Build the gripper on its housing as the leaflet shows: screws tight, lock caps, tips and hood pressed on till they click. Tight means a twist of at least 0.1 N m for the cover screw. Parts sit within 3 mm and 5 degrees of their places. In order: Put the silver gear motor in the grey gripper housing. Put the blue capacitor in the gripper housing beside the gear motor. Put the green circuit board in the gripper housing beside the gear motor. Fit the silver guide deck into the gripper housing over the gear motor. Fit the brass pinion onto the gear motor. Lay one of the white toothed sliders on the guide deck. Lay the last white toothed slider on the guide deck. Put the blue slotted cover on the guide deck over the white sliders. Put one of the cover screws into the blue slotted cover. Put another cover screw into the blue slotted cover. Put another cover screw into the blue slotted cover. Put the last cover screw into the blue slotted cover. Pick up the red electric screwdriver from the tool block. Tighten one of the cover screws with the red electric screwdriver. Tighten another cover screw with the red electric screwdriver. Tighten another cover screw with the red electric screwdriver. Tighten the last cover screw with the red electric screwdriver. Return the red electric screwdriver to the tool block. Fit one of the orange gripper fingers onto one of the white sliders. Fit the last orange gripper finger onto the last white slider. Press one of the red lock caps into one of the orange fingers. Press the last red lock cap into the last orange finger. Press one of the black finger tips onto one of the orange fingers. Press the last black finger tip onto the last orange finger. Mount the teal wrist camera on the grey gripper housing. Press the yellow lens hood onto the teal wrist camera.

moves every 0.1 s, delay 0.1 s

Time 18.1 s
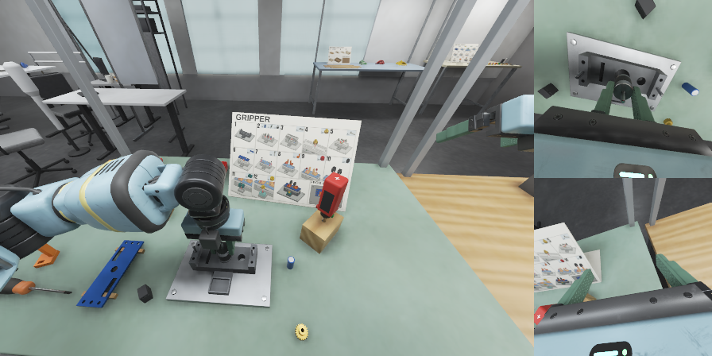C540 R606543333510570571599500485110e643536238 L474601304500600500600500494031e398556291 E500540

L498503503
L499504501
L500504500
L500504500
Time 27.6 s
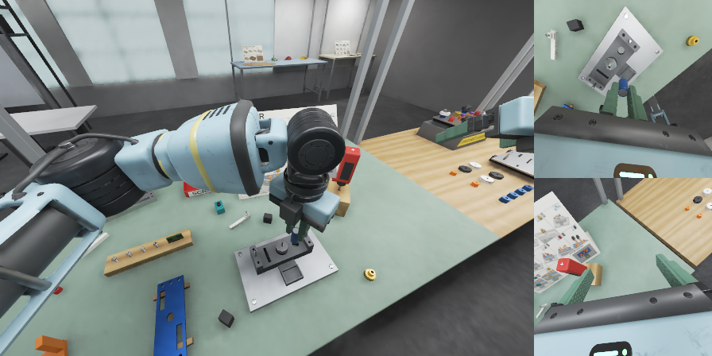C540 R606544334510570571599500485110e643536239 L515582303500600500576500436016e439540301 E500540

hold
hold
hold
hold
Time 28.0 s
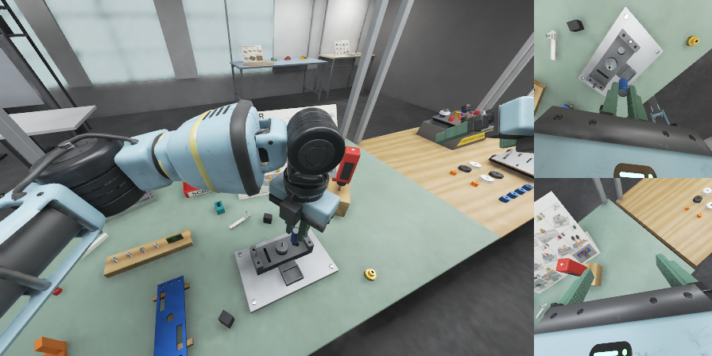C540 R606544334510570571599500485110e643536238 L515582303500600500576500436016e439540301 E500540

L500502501
L503510507500499500500
L506521514
L509531521500498500500
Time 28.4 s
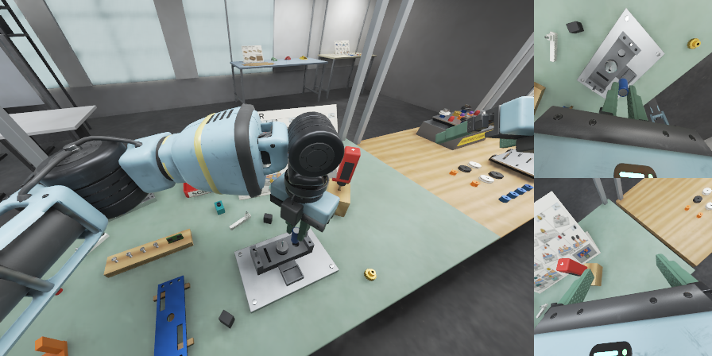C540 R606544334510570571599500485110e643536238 L516585305500600500577500436016e439541301 E500540

L510537524500497500500
L507535518
L503527509
L501514503501500500500
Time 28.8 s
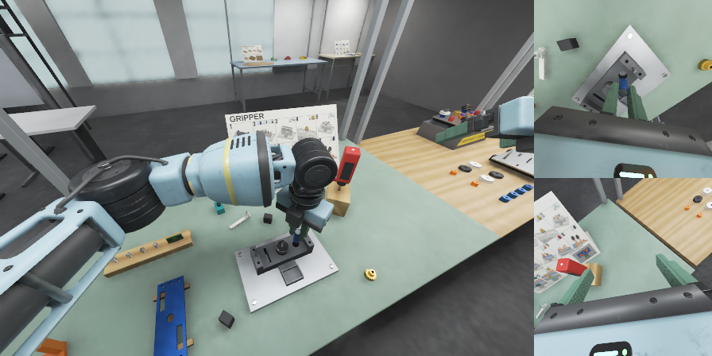C540 R606544334510570571599500485110e643536238 L519600314500600499579500438016e443549300 E500540

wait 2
L500500500
hold
L500501500
hold
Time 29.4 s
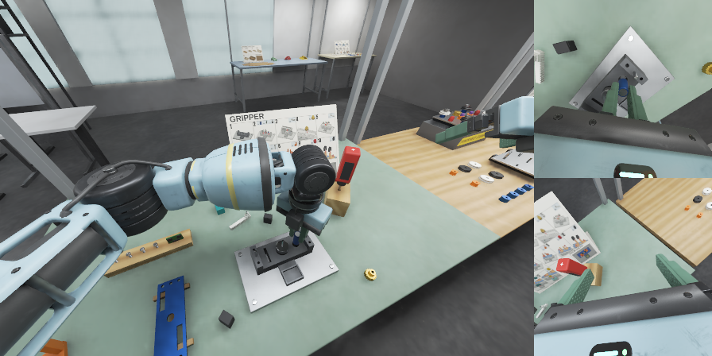C540 R606544334510570571599500485110e643536238 L519602314500600500579500438016e444551300 E500540

L500503500
L500504500
L500504499
L500504499
